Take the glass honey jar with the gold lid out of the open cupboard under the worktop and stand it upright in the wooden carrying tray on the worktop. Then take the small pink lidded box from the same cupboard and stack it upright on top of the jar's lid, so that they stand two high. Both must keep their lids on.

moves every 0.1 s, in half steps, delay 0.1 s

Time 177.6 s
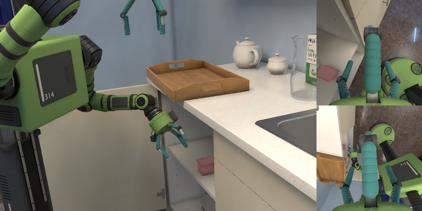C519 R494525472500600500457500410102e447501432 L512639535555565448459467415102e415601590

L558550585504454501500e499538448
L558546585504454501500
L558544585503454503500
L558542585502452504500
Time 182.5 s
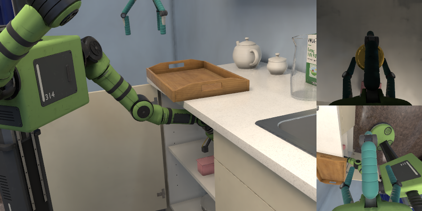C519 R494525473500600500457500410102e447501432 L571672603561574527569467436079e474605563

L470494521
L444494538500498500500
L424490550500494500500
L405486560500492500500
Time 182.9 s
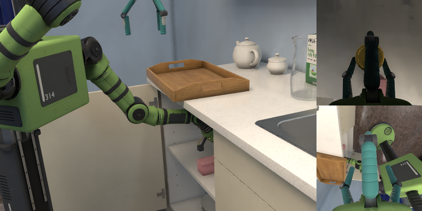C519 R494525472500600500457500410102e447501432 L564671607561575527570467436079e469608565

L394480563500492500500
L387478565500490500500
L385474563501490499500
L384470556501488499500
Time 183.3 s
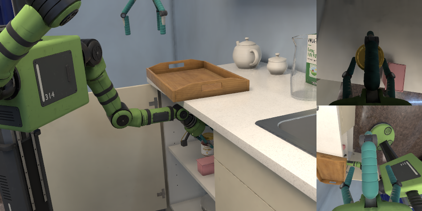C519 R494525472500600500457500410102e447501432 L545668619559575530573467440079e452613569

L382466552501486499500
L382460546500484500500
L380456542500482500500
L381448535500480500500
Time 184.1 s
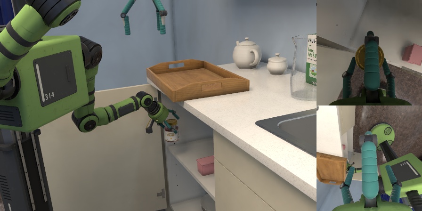C519 R494525473500600500457500410102e447501432 L503652632552575542584466457079e418615568

L395418505500480500500
L403410506501482499500
L410402504500486500500
L420394505
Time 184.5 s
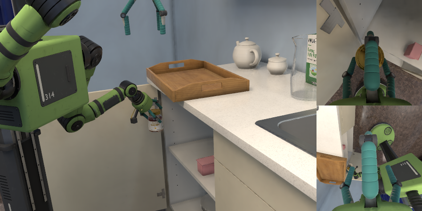C519 R494525473500600500457500410102e447501432 L484637633546574548588466467079e405612564

L428388505
L439382504503500500500
L449378505503504500500
L461374505501508499500
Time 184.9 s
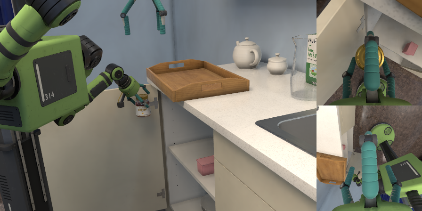C519 R494525473500600500457500410102e447501432 L472617633545575549589467468079e396606567

L469370504500512500500
L479368505500514500500
L486366506500516500500
L497366506501518499500
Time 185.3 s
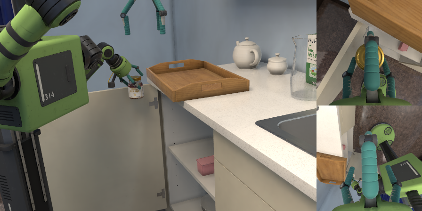C519 R494525473500600500457500410102e447501432 L467594634549575545586467462079e390596579

L510368507501520499500
L531374507501522499500
L554382509501524499500
L582404508501524499500e576434586
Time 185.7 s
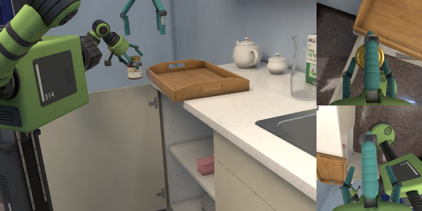C519 R494525472500600500457500410102e447501432 L469571635554575538580467451079e392582594

L604428508501522499500e601454576
L619460506501520499500e616480560
L625488506500518500500e610492543
L615520505501516499500e585506523
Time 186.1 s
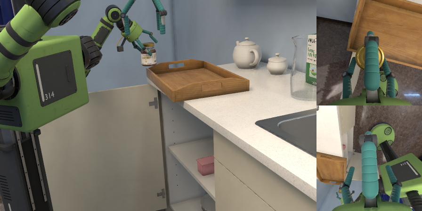C519 R494525473500600500457500410102e447501432 L488560636559575530572467440079e408572608

L596544504501514499500e568524505
L565560503e538538491
L543566501501506499500
L521562500
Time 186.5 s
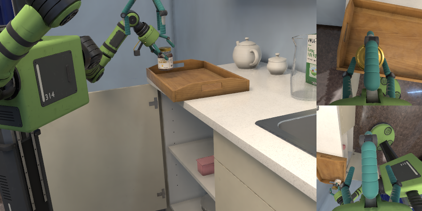C519 R494525473500600500457500410102e447501432 L505568637562575526567467434079e422575611

L508550500
L501532499499500499500
L499518499
L499508499
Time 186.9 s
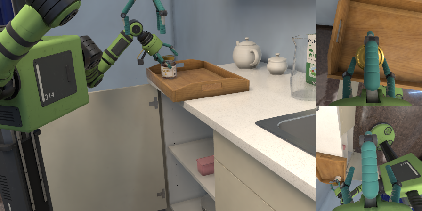C519 R494525473500600500457500410102e447501432 L507577637562574525567467433079e421580608

hold
hold
hold
L500498500500500500500
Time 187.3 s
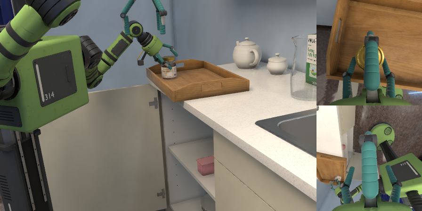C519 R494525472500600500457500410102e447501432 L507578637562574525566466433079e420581608

hold
hold
hold
hold
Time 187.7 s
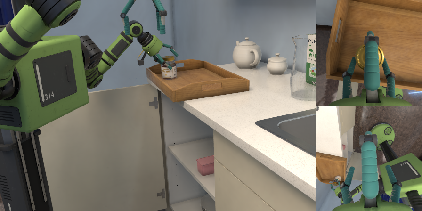C519 R494525472500600500457500410102e447501432 L507578637562574525566466433079e420581608

hold
hold
hold
L499498499500500500514
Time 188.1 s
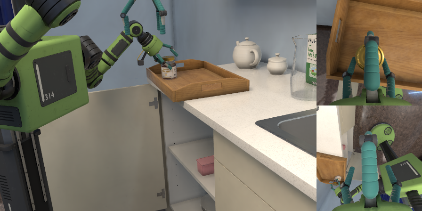C519 R494525472500600500457500410102e447501432 L507578637562574525566466433079e420581608

L500500500500500500513
hold
hold
hold
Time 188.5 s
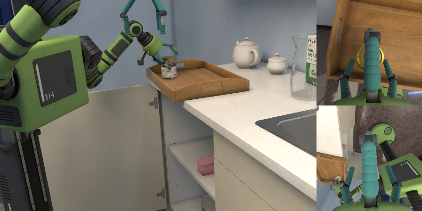C519 R494525472500600500457500410102e447501432 L507577637562574525566466433092e420580608

L490496496
L476488491
L452476481
L429468471499502499500
L409476460497504497500
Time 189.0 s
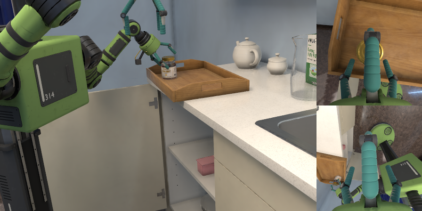C519 R494525472500600500457500410102e447501432 L504576636562574525566466433092e418581607

L396496454496504496500
L399526451494506495500
L406556452494508492500
L419580453491510492500
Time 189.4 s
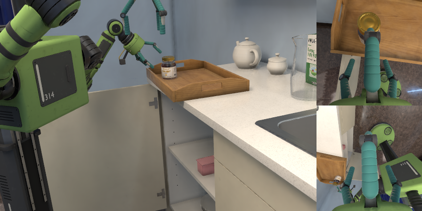C519 R494525472500600500457500410102e447501432 L486574628565573522564463433092e408587600

L429596454491510492500
L445606453490508493500
L461612454490508496500
L484616455492506500500
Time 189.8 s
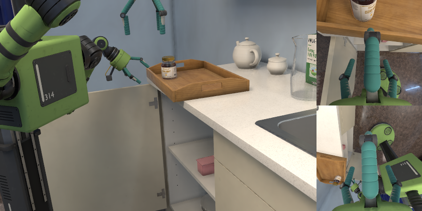C519 R494525472500600500457500410102e447501432 L473590620570570515558457431092e397601579

L507616457492504503500e507542409
L531614458493502507500e523540424
L549608458496500510500e534536436
L560604458499500510500e540532444
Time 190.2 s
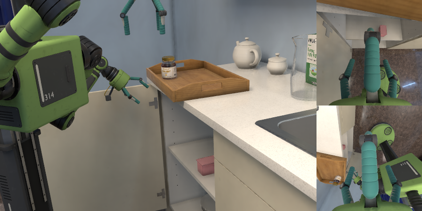C519 R494525472500600500457500410102e447501432 L472611612570571509557454432092e397609560

L567600459499498510500
L572596460500498508500
L575592460502498510500
L577590460503496508500
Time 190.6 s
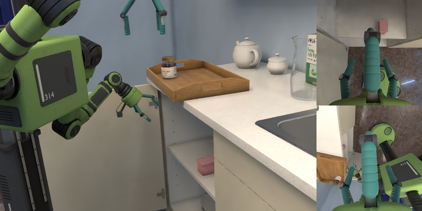C519 R494525472500600500457500410102e447501432 L484630604565575509560457432092e405615551

L580590460503496508500
L580588460503496506500
L580588460504498504500
L580586460507496504500
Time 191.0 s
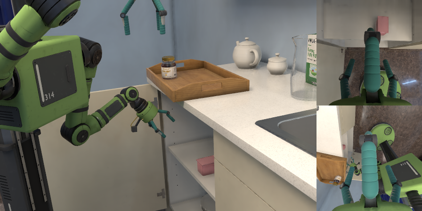C519 R494525472500600500457500410102e447501432 L499646597561578512563461433092e415619544

L583586459509496502500e563508455
L580584460507496501500e563506457
L578580462508496500500
L568570467508496500500
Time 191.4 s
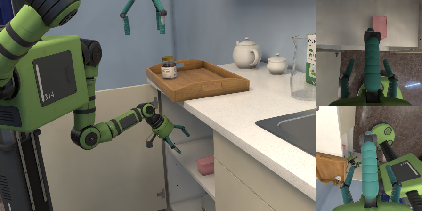C519 R494525472500600500457500410102e447501432 L514662590560579516565465432092e426620536

L558560472
L543544480506498500500
L529530486
L515518492
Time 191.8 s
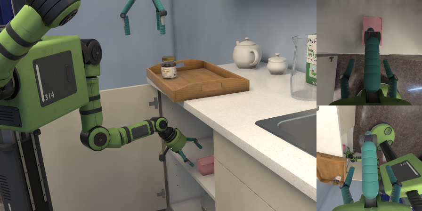C519 R494525472500600500457500410102e447501432 L525674584559578520566468432092e434620533

hold
hold
L500500500
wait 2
L510504504
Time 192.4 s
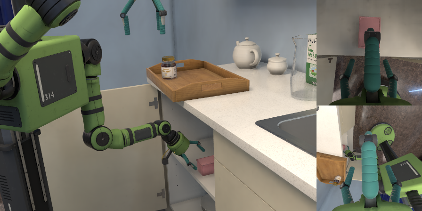C519 R494525472500600500457500410102e447501432 L527676583559578521566468432092e436620532

L526512510
L548522519
L565532524
L569536525
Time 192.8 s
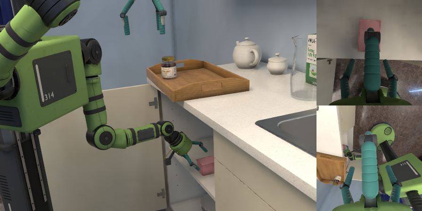C519 R493525472500600500457500410102e447501432 L531678585560578521566468432092e440620534

L563536523
L550532519
L537526512
L523516507
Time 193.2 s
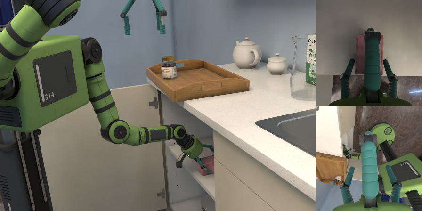C519 R494525472500600500457500410102e447501432 L543684589559578521566468432092e452619542

L513508504
hold
hold
hold
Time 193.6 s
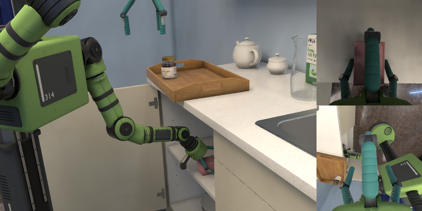C519 R494525472500600500457500410102e447501432 L546687590559578521566468432092e456618544

L499500501500500500460
hold
hold
L500500500
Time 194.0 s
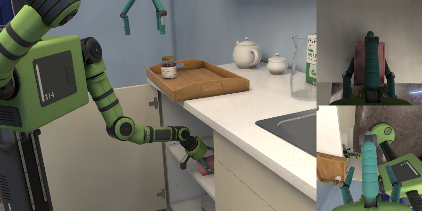C519 R494525472500600500457500410102e447501432 L546686590560578521566468432069e456618544

hold
hold
L499500499
L497490497
L494478497
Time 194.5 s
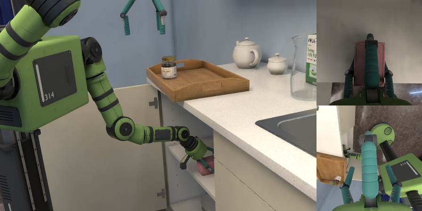C519 R494525472500600500457500410102e447501432 L546686590559578521566468432067e456618544

L494472497
L493476499
L496484499
hold
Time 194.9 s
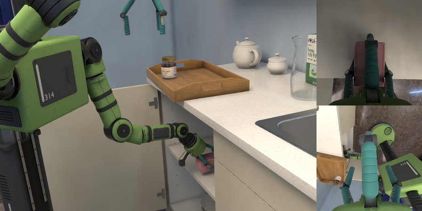C519 R494525472500600500457500410102e447501432 L545682590559578521566468432067e454618542

hold
hold
L489492503
L475480510500502500500
L453462516500504500500
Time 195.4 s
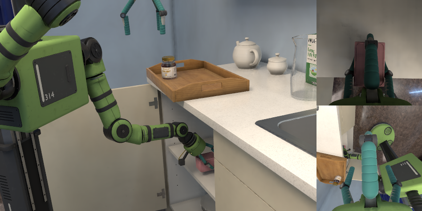C519 R494525472500600500457500410102e447501432 L544681590559578521566468432067e453618542

L434446521500504500500
L416432526500506500500
L408424530500506500500
L405418533500508500500e421504512
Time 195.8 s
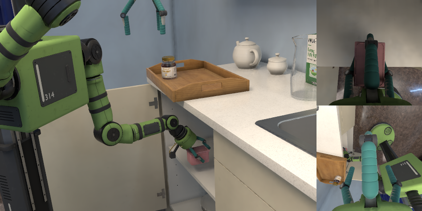C519 R494525472500600500457500410102e447501432 L533673593560578520564469430067e442621542

L404418534500508500500
L402418533500508500500
L402416533500506500500
L404414531500506500500
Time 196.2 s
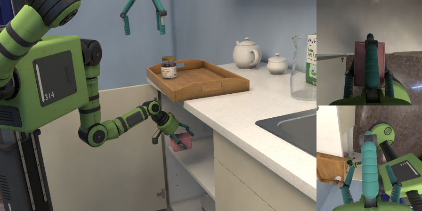C519 R494525472500600500457500410102e447501432 L516658599561578517561469427067e428621544

L405414533500506500500
L407414534499506501500
L407412534499506501500
L410410534500506500500
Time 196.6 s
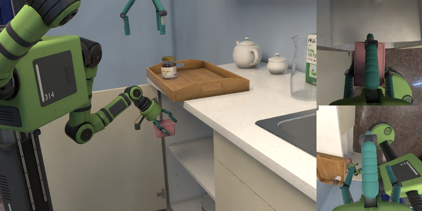C519 R494525472500600500457500410102e447501432 L498642605561578516559469425067e415618550

L411408532e445472542
L415404534499504499500e451470545
L421398533e457466553
L431392534e462462565
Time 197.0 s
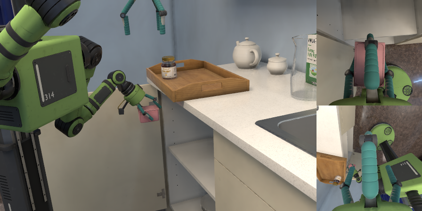C519 R494525472500600500457500410102e447501432 L482625610561578514557469424067e404613558

L442386534e465454577
L461380534e459434595
L477376534e468424606
L499374534e491422614
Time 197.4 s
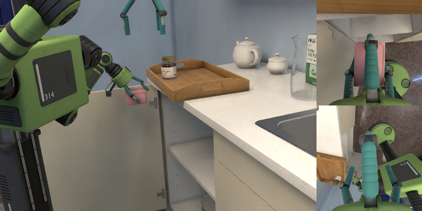C519 R494525472500600500457500410102e447501432 L471605616562578513556468423067e397605571

L516372533e516424613
L534376531e536418612
L545380530e546412604
L558386531e558412596
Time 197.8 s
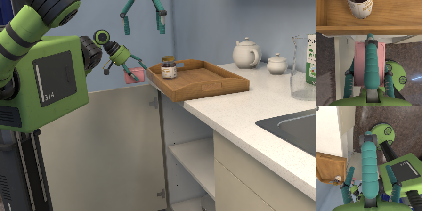C519 R494525472500600500457500410102e447501432 L472582622562578513556468423067e397590591

L568392535
L582406537e588422575
L595422538e593430561
L605448539503500500500
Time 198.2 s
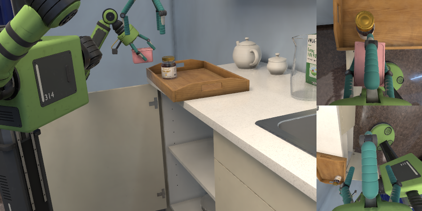C519 R493525472500600500457500410102e447501432 L484563628561578512556468423067e410574608

L606472538e583458530
L595500532e569478517
L578518525e557500506
L552528517e540516498
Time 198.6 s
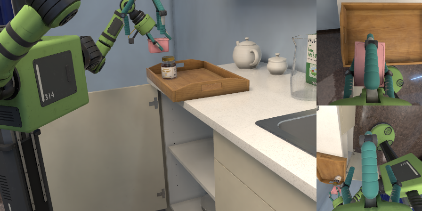C519 R494525472500600500457500410102e447501432 L503556635561578512555469423067e426565615

L532528510e524522495
L514520505e507516495
hold
hold
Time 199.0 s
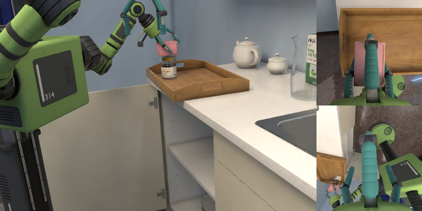C519 R494525472500600500457500410102e447501432 L510560637561578513556469423067e431568614

hold
hold
L500504500
L500508500
L500512500
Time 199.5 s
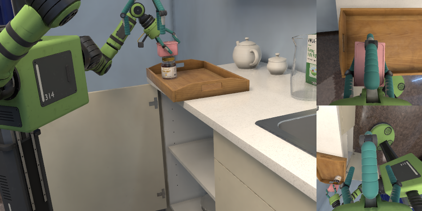C519 R494525472500600500457500410102e447501432 L511561637562578513556469423067e431568614

L500512500
L500510500
L500508500
L500510500
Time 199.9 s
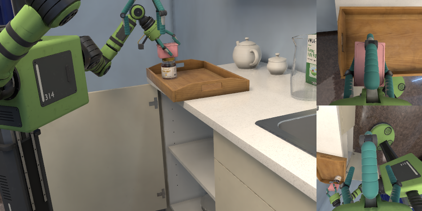C519 R494525472500600500457500410102e447501432 L511563637562578513556469423067e430569614

L500500500
hold
hold
hold
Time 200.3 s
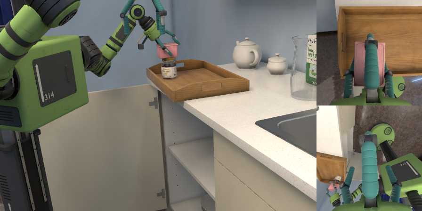C519 R494525472500600500457500410102e447501432 L510563637562578513556469423067e430569614

hold
hold
L500500500500500500525
hold
hold
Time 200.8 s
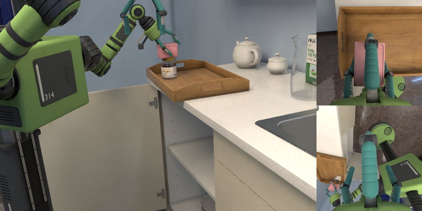C519 R494525472500600500457500410102e447501432 L511563637562578513556469423078e430569614

hold
L497498500
L486490498
L467476494
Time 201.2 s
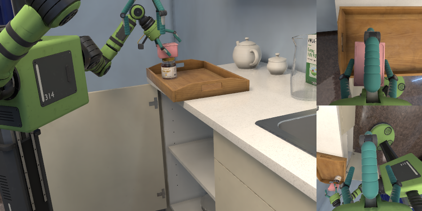C519 R494525472500600500457500410102e447501432 L510563637562578513556469423092e430569614

L444458490
L427444485
L421438482
L426440484
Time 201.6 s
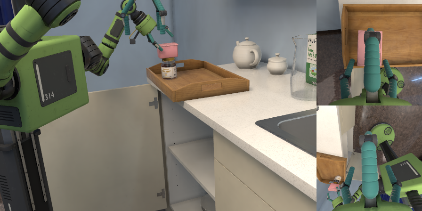C519 R494525472500600500457500410102e447501432 L500555635562578513556469423092e428569614

L439450487e479476505
L453460489e473470505
L473476494e475476504
L489488498
